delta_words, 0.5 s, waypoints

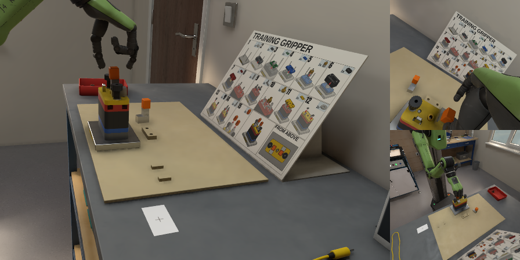R -159 147 750, -1 100 3, 93 0 35, 28, tips 15 18 124, 15 76 125, 7 44 74, -10 40 66. Base. Camera 340, 3 36 93, 100 -9 0

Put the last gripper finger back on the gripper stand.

R right 30 up 7 away 86 tipaway 2 ccw 7 tipleft 1 close 1t500500500i500500500m500500500r500500499 B500500500
